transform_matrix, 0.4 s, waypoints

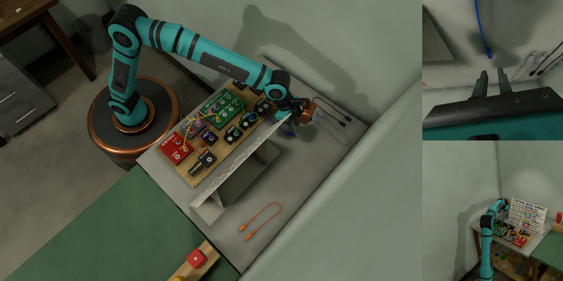R 782 528 62, 45 20 -87, -42 91 -1, 22. Camera 1059 23 1019, -39 18 -90, 55 84 -7
matrix: -0.786 -0.418 0.455 0.782 -0.366 0.908 0.203 0.528 -0.498 -0.007 -0.867 0.062; gripper: 0.022

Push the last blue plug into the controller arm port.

matrix: -0.779 -0.441 0.447 0.783 -0.380 0.898 0.223 0.526 -0.500 0.004 -0.866 0.004
